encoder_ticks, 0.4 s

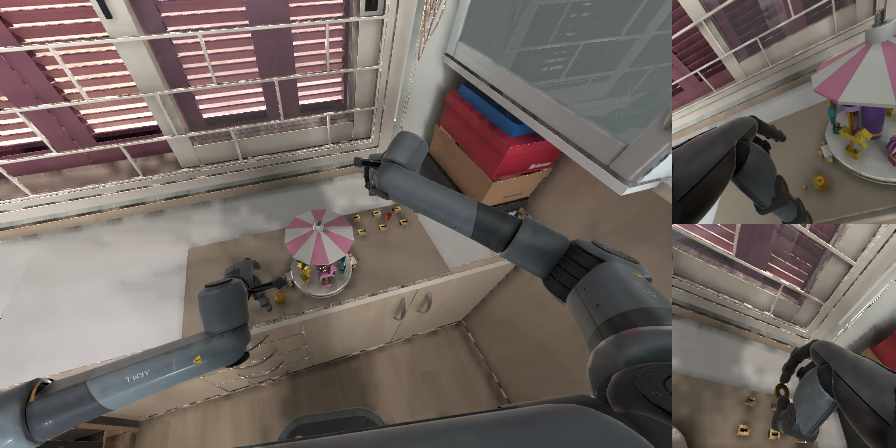R joints 40 46 -48 95 32 -63 65, 672 -168 205, 3 16 -99, 99 -14 0, 8, tips 17 28 108, 25 61 109, 6 45 65, -13 42 58. L joints 16 58 -66 126 -4 -73 107, 448 140 118, 9 -18 -98, -93 -37 -1, 68, tips 17 11 122, 29 -103 124, 6 -44 75, -13 -41 66. Torso joints 731. Base. Camera 126 -9 730, 63 -7 -78, -12 -99 0
2499,2567,1503,3126,2407,1335,2783,8,17,28,108,25,61,109,6,45,65,-13,42,58,2234,2703,1301,3486,2004,1221,3262,68,17,11,122,29,-103,124,6,-44,75,-13,-41,66,731,0,0,2048

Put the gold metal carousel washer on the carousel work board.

2447,2492,1487,2954,2339,1501,2808,0,18,32,106,25,57,107,6,45,65,-13,42,58,2250,2711,1373,3555,2083,1224,3292,50,17,-1,124,27,-88,125,6,-44,75,-13,-41,66,731,0,0,2048
